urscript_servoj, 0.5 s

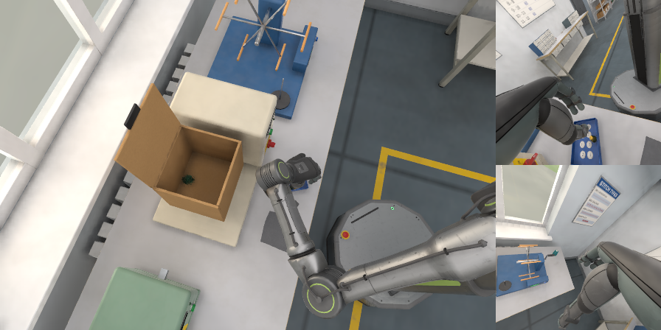R joints 121 9 35 14 -116 25, 710 19 879, 0 0 -100, 100 0 0, 114, tips 18 -13 147, 25 124 148, 5 125 149, -15 125 145, -33 123 122. L joints 0 47 101 88 -90 -77, 413 432 108, -2 -7 -100, -3 100 -7, 30, tips 18 -32 148, 28 -80 149, 7 -80 149, -12 -47 78, -26 -46 70. Torso joints 945. Camera 220 757 1148, 30 -17 -94, -47 -89 1
servoj([2.1162, 0.1570, 0.6187, 0.2423, -2.0212, 0.4375]) # right
rq_move(0) # right
set_thumb([0.018, -0.013, 0.147]) # right
set_index([0.025, 0.124, 0.148]) # right
set_middle([0.005, 0.125, 0.149]) # right
set_ring([-0.015, 0.125, 0.145]) # right
set_little([-0.033, 0.123, 0.122]) # right
servoj([-0.0035, 0.8266, 1.7651, 1.5422, -1.5689, -1.3520]) # left
rq_move(188) # left
set_thumb([0.018, -0.032, 0.148]) # left
set_index([0.028, -0.080, 0.149]) # left
set_middle([0.007, -0.080, 0.149]) # left
set_ring([-0.012, -0.047, 0.078]) # left
set_little([-0.026, -0.046, 0.070]) # left
set_torso([0.945])

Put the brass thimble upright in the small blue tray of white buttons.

halt
